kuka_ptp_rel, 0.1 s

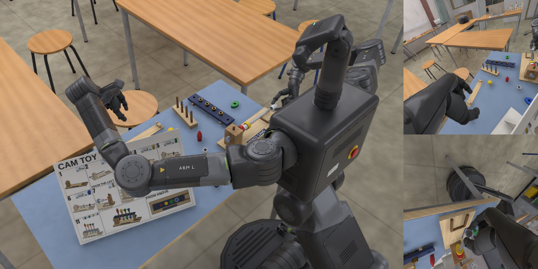R joints 66 72 -95 83 -42 74 -59, 372 -318 810, 24 93 -27, -71 -2 -71, 7, tips 15 32 124, 16 62 125, 7 45 62, -10 43 56, -22 42 51. L joints 84 56 -61 69 110 -83 -20, 537 329 1051, -22 -26 -94, -77 64 0, 23, tips 15 -21 124, 15 -73 125, 6 -43 74, -10 -40 66, -22 -39 60. Torso joints 279. Base. Camera -320 740 1878, 52 -46 -72, -67 -74 0

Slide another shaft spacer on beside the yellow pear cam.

R: PTP_REL {A1 0.03, A2 -0.16, A3 0.03, A4 0.80, A5 -0.19, A6 -0.66, A7 0.73}
R: GRIP(0.0)
R: SET_thumb({thumb_x 1.5, thumb_y 0.5, thumb_z -0.1})
